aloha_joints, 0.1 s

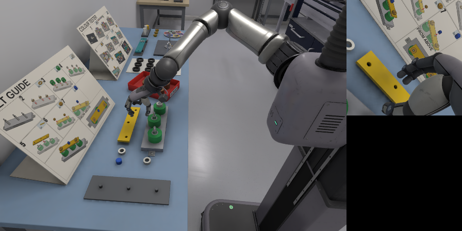R joints 115 46 52 111 61 52 -104, 533 -122 902, -1 -1 -100, 100 3 -1, 41, tips 12 13 105, 20 66 106, 5 66 106, -8 34 55. Torso joints 744. Base. Camera 374 466 1396, 5 -77 -64, -100 -9 3
[2.010, 0.811, 0.913, 1.944, 1.059, 0.899, -1.809, 0.50, 0.012, 0.013, 0.105, 0.020, 0.066, 0.106, 0.005, 0.066, 0.106, -0.008, 0.034, 0.055, 0.744, 0.000, 0.000, 0.000]

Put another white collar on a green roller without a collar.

[1.927, 0.615, 0.955, 1.793, 1.076, 0.852, -1.775, 0.49, 0.012, 0.014, 0.105, 0.020, 0.066, 0.106, 0.005, 0.066, 0.106, -0.008, 0.034, 0.056, 0.744, 0.000, 0.000, 0.000]
